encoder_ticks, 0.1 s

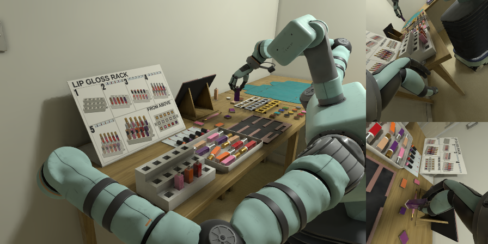R joints 81 133 -49 126 135 -55 -9, 470 -377 157, 19 -24 -95, 76 65 -1, 13, tips 13 26 105, 18 52 105, 4 52 105. L joints 62 77 -19 73 164 -133 -23, 543 402 35, -14 0 -99, 0 100 0, 35, tips 13 -16 105, 18 -63 106, 3 -63 106. Torso joints 71. Base. Camera 225 791 466, 37 -85 -37, -92 -40 0
2971,3566,1495,3483,3582,1426,1940,13,13,26,105,18,52,105,4,52,105,2758,2924,1835,2881,3914,539,1788,35,13,-16,105,18,-63,106,3,-63,106,71,0,0,2048

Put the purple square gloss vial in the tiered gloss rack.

2939,3528,1591,3544,3547,1419,2044,1,15,43,99,17,41,101,4,45,103,2758,2924,1835,2881,3914,539,1788,35,13,-15,105,18,-63,105,3,-64,106,71,0,0,2048
